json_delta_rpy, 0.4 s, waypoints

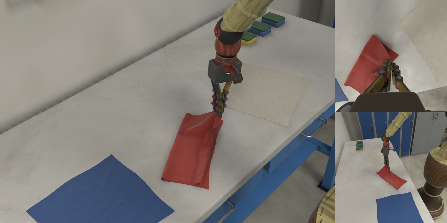R 625 -136 81, 4 10 -99, -35 -93 -11, 1. Camera -4 592 868, 60 -49 -63, -68 -73 -8

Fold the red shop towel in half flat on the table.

{"arm": {"position": {"x": 7.3, "y": 12.2, "z": 31.9}, "rotation": {"roll": 0.0, "pitch": 0.1, "yaw": 1.2}, "grip": 0.00}}
